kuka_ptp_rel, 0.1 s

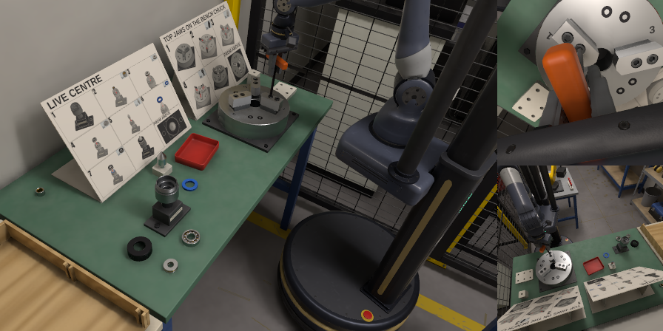R joints -28 26 91 0 63 -140, 431 198 224, 0 0 -100, 21 98 0, 20. Torso joints 529. Base. Camera -291 1123 863, 47 -57 -67, -70 -71 11

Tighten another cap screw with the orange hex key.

PTP_REL {A1 0.00, A2 0.23, A3 0.15, A4 -0.02, A5 -0.33, A6 0.83}
GRIP(0.1)
